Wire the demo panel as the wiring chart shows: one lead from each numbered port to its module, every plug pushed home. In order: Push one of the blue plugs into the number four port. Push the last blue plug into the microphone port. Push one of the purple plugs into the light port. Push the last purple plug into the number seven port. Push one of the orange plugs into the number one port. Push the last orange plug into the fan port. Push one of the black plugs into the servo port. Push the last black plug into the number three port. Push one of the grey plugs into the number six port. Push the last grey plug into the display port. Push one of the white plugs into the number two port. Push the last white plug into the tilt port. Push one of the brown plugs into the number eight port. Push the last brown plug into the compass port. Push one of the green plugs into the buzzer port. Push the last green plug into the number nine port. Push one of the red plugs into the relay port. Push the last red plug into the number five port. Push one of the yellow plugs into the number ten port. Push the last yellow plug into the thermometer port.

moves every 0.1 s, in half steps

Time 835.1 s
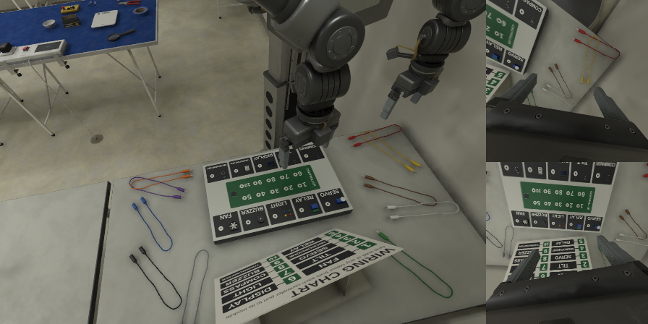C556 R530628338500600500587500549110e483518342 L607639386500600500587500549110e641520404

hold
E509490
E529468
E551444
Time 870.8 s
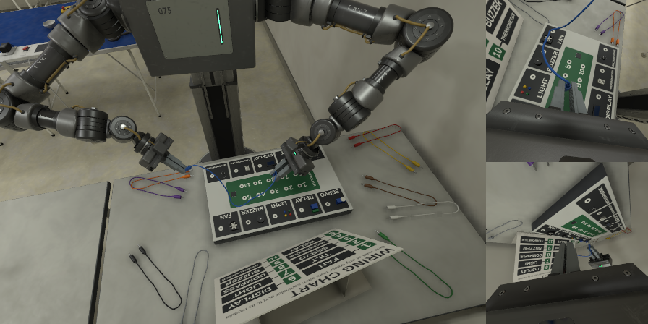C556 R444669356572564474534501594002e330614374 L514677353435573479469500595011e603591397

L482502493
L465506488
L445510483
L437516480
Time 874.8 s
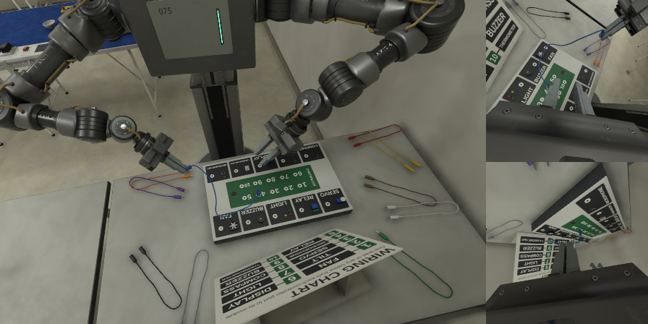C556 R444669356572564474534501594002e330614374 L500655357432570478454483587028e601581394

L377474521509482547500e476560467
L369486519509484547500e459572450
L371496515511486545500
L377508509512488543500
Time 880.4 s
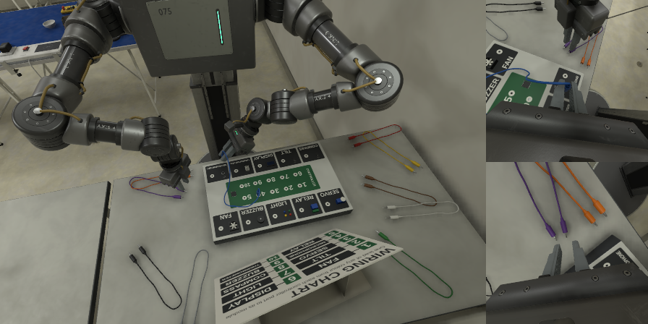C556 R435696358500600500537500593022e382600346 L471677374436573475464500593011e575606371

hold
hold
R498514500500500500495 L482502495
R498528500500502500491 L465504488
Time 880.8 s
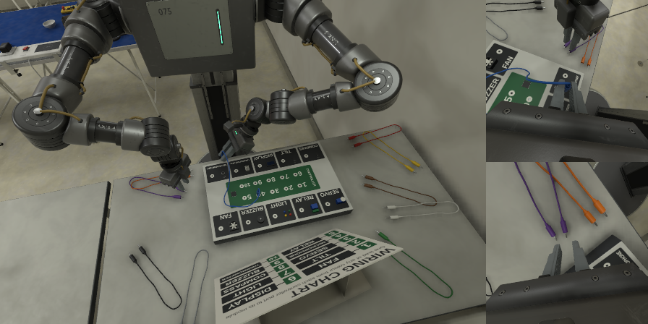C556 R435697358500600500537500593022e382601346 L470677374436573475464500593011e573605369

R496540500 L447510479e444504467
R496542500 L439516476e436508466
R498534500 L453532483e451524481
R502522500 L474546491e476540501
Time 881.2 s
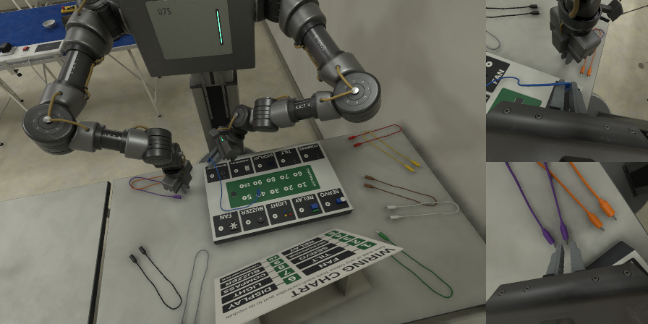C556 R434705358500600500538500592013e382607348 L459681369437573476464500593011e561608364

R502514500 L492552498e497550514
R502514502 L500550500e503548518
R500512500 L502542500e505538516
R500508500500500500487 L500532500e503526512
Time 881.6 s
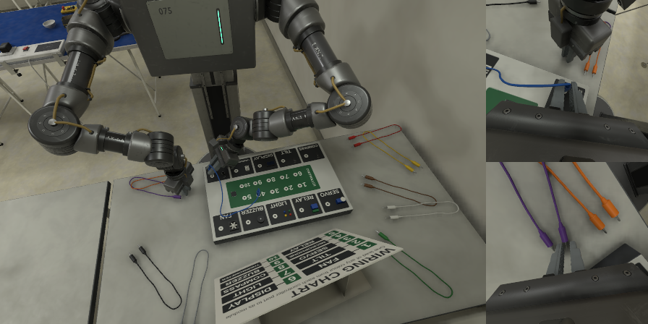C556 R434708358500600500538500592013e382609348 L458691369436573476464500593011e560617367

L500526500e501522510
R500500500 L502526500e500518508
L500526500500500500500e498518506
L500522500e498514506
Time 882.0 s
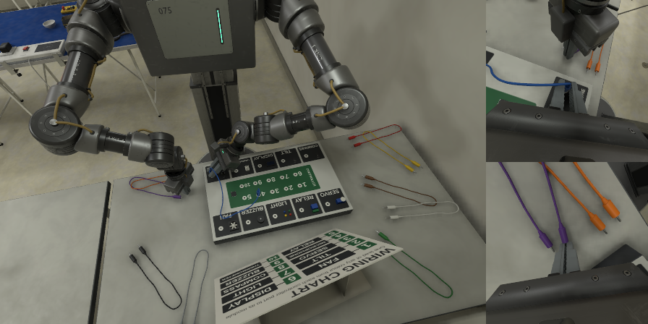C556 R434709358500600500538500592002e383609348 L458695369436572475464500593011e561621368

L500520500e496510502
L500512500
L500506500
L500502500
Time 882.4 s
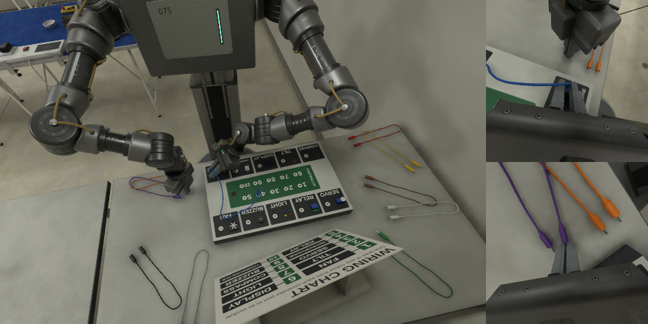C556 R434709358500600500538500592002e382610348 L458696369436572475464500593011e561621369

L500500500
hold
hold
L500500502500500500516
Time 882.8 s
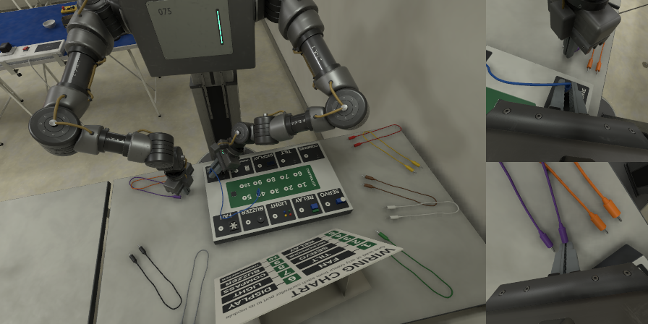C556 R434709358500600500538500592002e382609348 L458696369436573475464500593011e561621368

hold
hold
hold
L502496500
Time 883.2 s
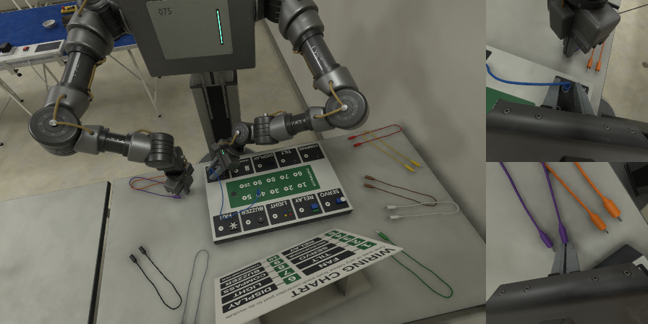C556 R434709358500600500538500592002e382609348 L458696369436573475464500593027e561621368

L506490502
L516478505500500496500
L527464512503500490500
R500496500 L537444516507500484500
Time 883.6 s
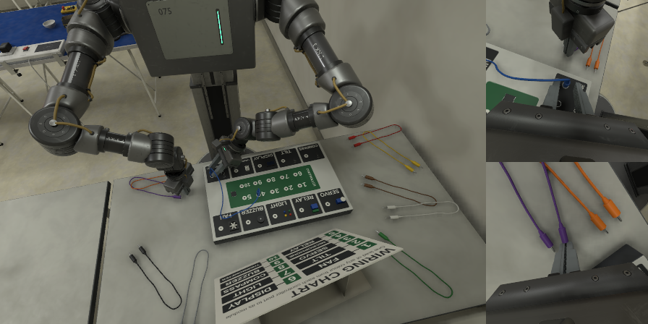C556 R434709358500600500538500592002e382609348 L461692370438575476464501593027e562616367

R500488500 L545422519511500479500e465358448
R500476498500494500500 L547404517513498477500e455332449
R502466496500484502500 L543394510513496483500e470332472
R510458495502470506500 L538394496510492501500e527372510
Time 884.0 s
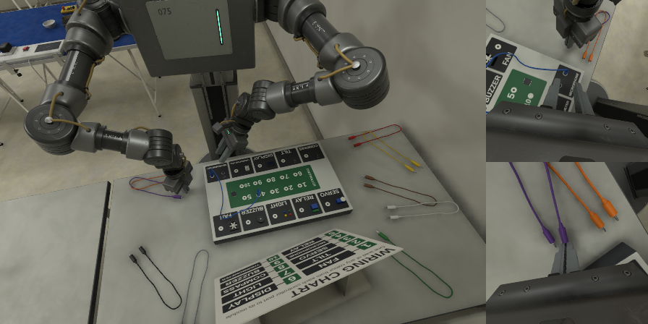C556 R434704358499600500533500594002e383606347 L470673373449584481463498593027e557586359

R519450491501456510500 L533402476507490522500
R525450487501446514500 L535418450508490541500
R527452484501438516500 L536440422511490551500
R525452481499432516500e576432494 L534460400515490555500e621558597
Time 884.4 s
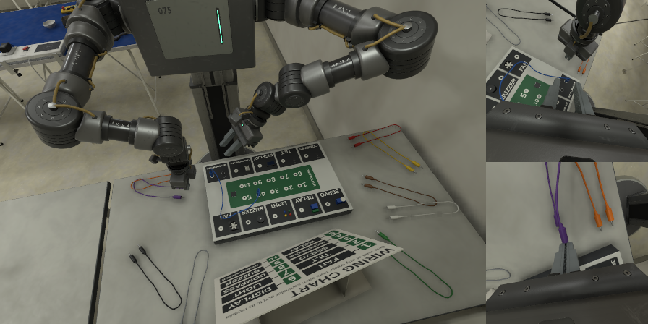C556 R439694355491600499496500600002e393596345 L477655364432571482458482589027e583582374

R519454481497430516500e578420498 L528478387517492557500e574558570
R519454481495432516500e576426504 L521496387517494555500
R521454481493432514500 L512516399517496547500
R525454481491432514500 L501532418514498537500
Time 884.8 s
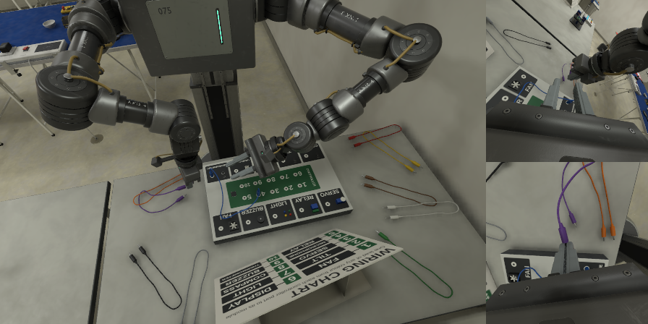C556 R443684351483598489448500586002e408581346 L481654342411543486466456583027e591594382

R525458481489430513500 L493540442511500527500
R525462481487432513500 L490540465507500516500
R525470481485432511500 L489532485504500508500
R525478481481432509500 L492520496
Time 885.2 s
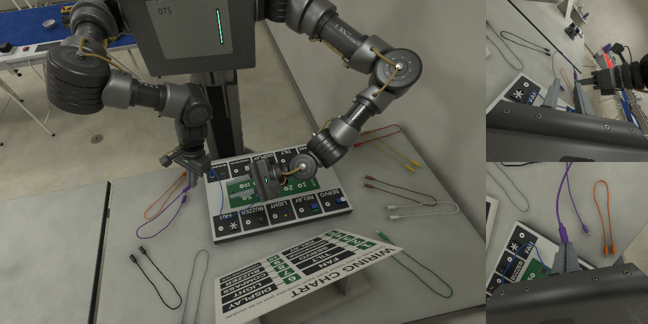C556 R449676347483594472413500550002e418573348 L480662333406532489473447580027e586605379

R525484479480432507500e527480512 L494508498
R525488477478434505500e516488507
R527490478478434503500e492500498
R527490478476434499500
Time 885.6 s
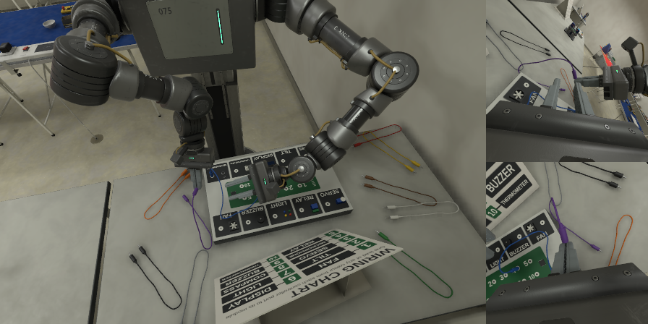C556 R455674343498588453400500503002e420571350 L479663333406531489473447581027e585606379

R527492480476434497500 L498500500500500502500
R527492482478434495500
R525492481482438491500 L500500500500500500500
R521492481485444489500
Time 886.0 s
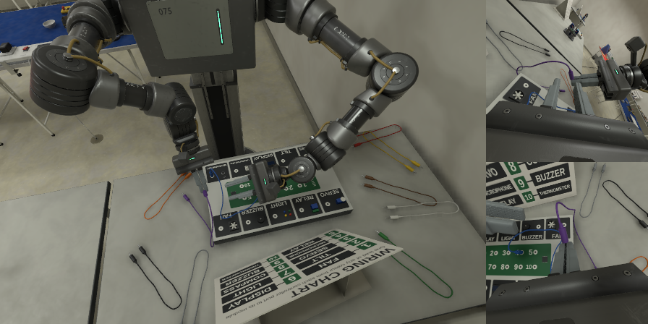C556 R461672338525580445409499457002e407574346 L479663333405530489473447581027e585606379

R519492481485446487500e357540486
R521492483485448487500
R521490483487450485500e363558508
R521490483489450485500e379560515
